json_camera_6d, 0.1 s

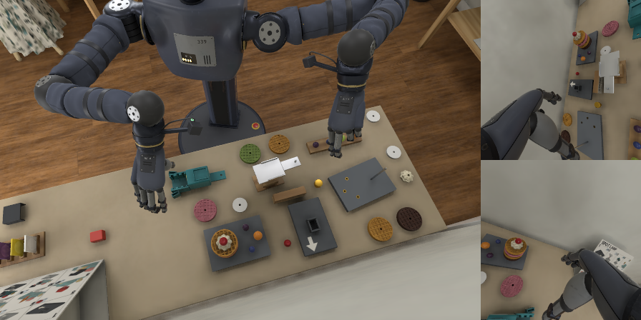R -187 67 702, 2 38 93, -13 92 -37, 96, tips 15 -12 123, 21 106 124, 4 106 125, -13 107 122, -28 104 102. L 267 -70 722, 41 38 83, 39 -89 22, 96, tips 15 12 123, 24 -105 124, 6 -106 125, -10 -40 67, -21 -39 59. Camera 932, -2 -38 -92
{"right": {"position": [-0.187, 0.067, 0.702], "rotation": [0.992, 0.111, -0.064, -0.127, 0.919, -0.374], "gripper": 0.096, "thumb": [0.015, -0.012, 0.123], "index": [0.021, 0.106, 0.124], "middle": [0.004, 0.106, 0.125], "ring": [-0.013, 0.107, 0.122], "little": [-0.028, 0.104, 0.102]}, "left": {"position": [0.267, -0.070, 0.722], "rotation": [-0.825, -0.232, 0.515, 0.389, -0.895, 0.219], "gripper": 0.096, "thumb": [0.015, 0.012, 0.123], "index": [0.024, -0.105, 0.124], "middle": [0.006, -0.106, 0.125], "ring": [-0.010, -0.040, 0.067], "little": [-0.021, -0.039, 0.059]}}

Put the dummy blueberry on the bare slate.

{"right": {"position": [-0.187, 0.066, 0.702], "rotation": [0.992, 0.111, -0.064, -0.127, 0.919, -0.374], "gripper": 0.096, "thumb": [0.015, -0.012, 0.123], "index": [0.021, 0.106, 0.124], "middle": [0.004, 0.106, 0.125], "ring": [-0.013, 0.107, 0.122], "little": [-0.028, 0.104, 0.102]}, "left": {"position": [0.285, -0.079, 0.743], "rotation": [-0.845, -0.212, 0.491, 0.354, -0.910, 0.216], "gripper": 0.096, "thumb": [0.015, 0.012, 0.123], "index": [0.024, -0.106, 0.124], "middle": [0.005, -0.106, 0.125], "ring": [-0.010, -0.040, 0.066], "little": [-0.021, -0.038, 0.060]}}
